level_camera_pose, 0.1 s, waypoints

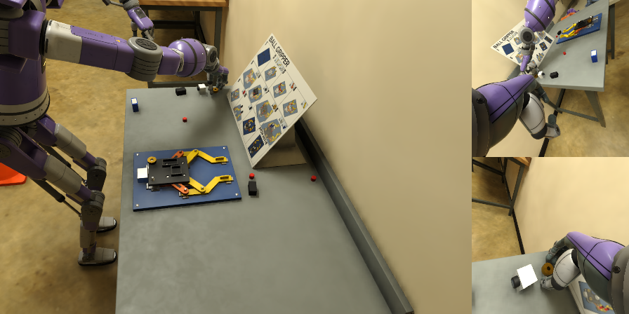R -13 717 1120, 0 100 0, 54 0 84, 38, tips 15 20 125, 24 74 126, 6 73 126, -10 40 66. L -324 618 1244, -1 100 -1, -83 -1 55, 17, tips 17 -25 107, 17 -69 108, 6 -44 74, -10 -40 66. Base. Camera 1575, 7 70 71, 100 -10 0
R497679530500600500554500584038t500500500i500500500m500500500r500500500 L419654561499600499417499555017t500500500i500500500m500500500r500500500 B500500500

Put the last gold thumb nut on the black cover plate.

R496679530500600500555500584026t500506500i500494500m500494500 L419654561499600499417499556017i501499500r500500499
